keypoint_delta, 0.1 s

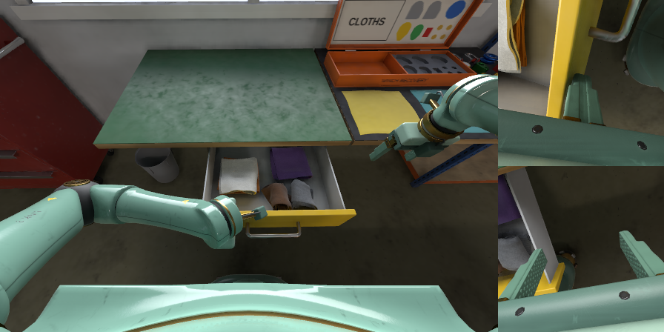R 401 409 296, 0 99 14, 100 0 0, 90. L -57 530 143, 0 97 24, 0 24 -97, 0. Base. Head 0 57. Camera 1280, 0 84 54, 100 0 0

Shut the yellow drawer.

R500500500 L500504510500497518500494517 B500500500 E501500
